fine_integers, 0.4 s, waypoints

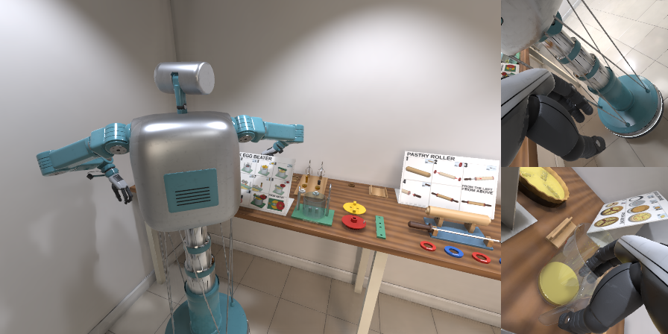R 434 -496 982, 5 5 -100, 64 77 7, 56, tips 15 10 124, 21 82 126, 4 82 125. L 298 337 949, 1 0 -100, 67 74 1, 33, tips 15 -23 125, 21 -71 126, 4 -71 125. Base. Camera -955 23 1585, 89 -26 -38, -29 -96 -1
43442,-49579,98244,10569,29249,997,5650,1503,1047,12449,2094,8190,12553,435,8203,12524,29830,33740,94863,11201,29268,42,3327,1495,-2254,12458,2136,-7101,12551,386,-7063,12543,0,0,0

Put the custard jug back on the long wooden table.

43323,-49636,100581,10564,29251,990,5381,1525,1257,12449,2082,8168,12553,435,8162,12523,29811,33756,94875,11201,29267,41,3323,1512,-2246,12456,2132,-7049,12551,391,-7111,12535,-10,4,-2
